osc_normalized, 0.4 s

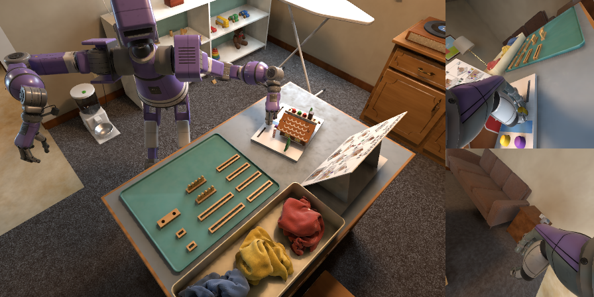R 458 -367 1002, 0 0 -100, 90 -43 0, 34, tips 15 22 125, 24 71 126, 6 71 125, -10 40 66. L 141 555 862, 13 5 -99, -98 15 -12, 10, tips 16 -34 125, 24 -59 126, 6 -58 126, -10 -43 56. Base. Camera 1143 317 1816, -65 1 -76, 1 100 -1

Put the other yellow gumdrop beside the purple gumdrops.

[0.000, 0.000, 0.000, 0.000, 0.000, 0.000, 0.30, 0.000, 0.000, 0.000, 0.000, 0.000, 0.000, 0.000, 0.000, 0.000, 0.000, 0.000, 0.000, -0.007, -0.001, -0.010, -0.001, 0.007, 0.000, 1.00, 0.000, 0.000, 0.000, 0.000, 0.000, 0.000, 0.000, 0.000, 0.000, 0.000, 0.000, 0.000, 0.000, 0.000, 0.000]
